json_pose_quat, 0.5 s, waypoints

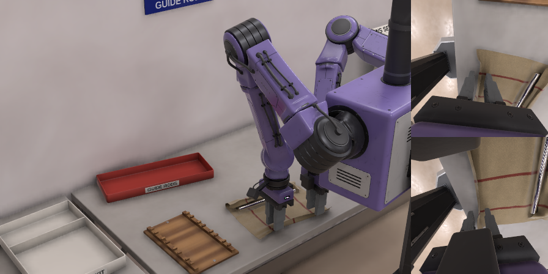R 248 -7 832, 0 0 -100, 97 -24 0, 26. L 283 129 831, 0 0 -100, 97 -24 0, 24. Base. Camera -582 1209 1815, 64 -61 -46, -70 -72 -2
{"right": {"position": [0.248, -0.007, 0.832], "rotation": [0.001, 0.788, 0.616, 0.001], "gripper": 0.026}, "left": {"position": [0.283, 0.129, 0.831], "rotation": [0.001, 0.786, 0.618, -0.002], "gripper": 0.024}, "base": [0.000, 0.000, 0.000]}

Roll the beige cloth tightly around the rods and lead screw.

{"right": {"position": [0.245, -0.007, 0.812], "rotation": [0.001, 0.785, 0.619, 0.001], "gripper": 0.018}, "left": {"position": [0.281, 0.130, 0.813], "rotation": [0.002, 0.786, 0.618, -0.001], "gripper": 0.020}}
